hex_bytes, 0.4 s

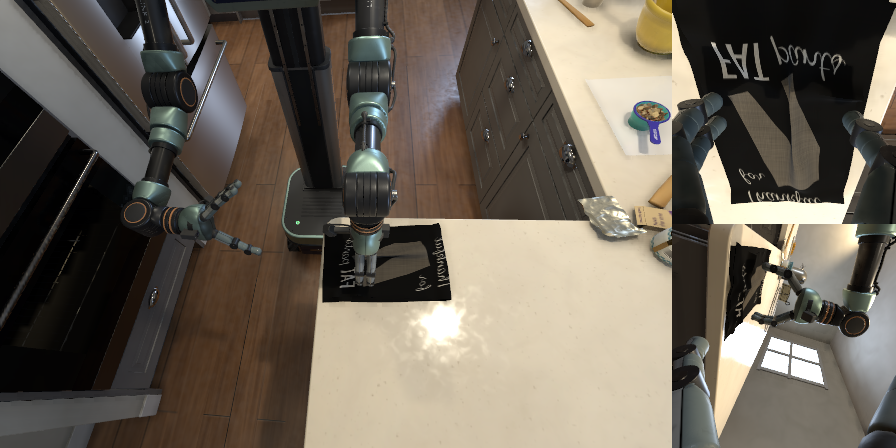R -235 556 300, 99 8 -10, 11 -94 33, 126, tips 0 -78 144, 12 104 128, -12 103 128. L 14 627 256, 0 100 -2, 10 2 99, 107, tips 0 63 146, 12 -62 147, -12 -62 147. Camera 1586, -8 88 47, 100 9 0

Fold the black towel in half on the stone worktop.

80080080580080080000080080080080080080080080080069982B8107F980077620E800800800800800800800800800
